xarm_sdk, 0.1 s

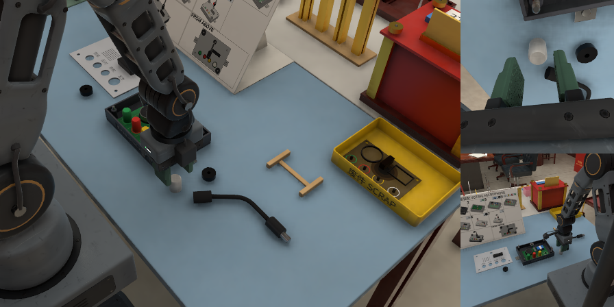R 343 22 58, 0 0 -100, 100 1 0, 38. Base. Camera 10 -482 787, 45 48 -75, 76 -65 4
arm.set_servo_cartesian([343.0, 22.3, 57.9, 179.9, -0.1, 90.8])
arm.set_gripper_position(346)
base.move(0.0, 0.0, 0.0)

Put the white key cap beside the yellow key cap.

arm.set_servo_cartesian([343.6, 21.1, 45.8, 179.8, -0.1, 90.8])
base.move(0.2, 0.0, 0.0)
